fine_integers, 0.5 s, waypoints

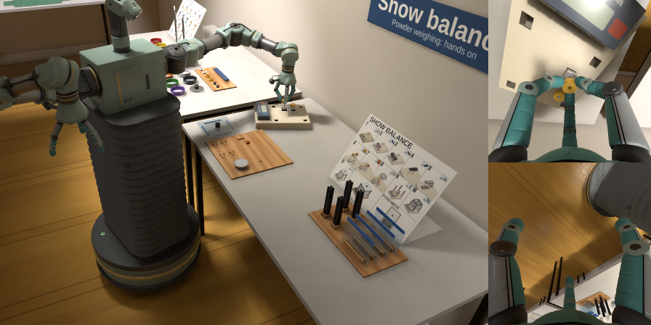R 339 -327 305, 0 0 -100, 0 100 0, 142, tips 0 -82 147, 71 41 147, -71 41 147. L 221 716 90, -1 -2 -100, -93 -37 2, 20, tips 0 18 146, 16 -9 146, -15 -9 146. Base. Camera 1520 -662 1029, -62 54 -58, 64 77 2
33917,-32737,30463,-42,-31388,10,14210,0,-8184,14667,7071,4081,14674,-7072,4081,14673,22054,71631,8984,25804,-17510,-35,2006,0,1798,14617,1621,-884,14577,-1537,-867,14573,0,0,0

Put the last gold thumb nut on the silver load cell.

33902,-32773,30456,-43,-31383,-7,14210,0,-8180,14669,7067,4079,14675,-7068,4079,14675,21963,71734,8419,25931,-17427,-57,535,0,1265,14408,992,-433,14275,-920,-523,14319,-11,-11,1
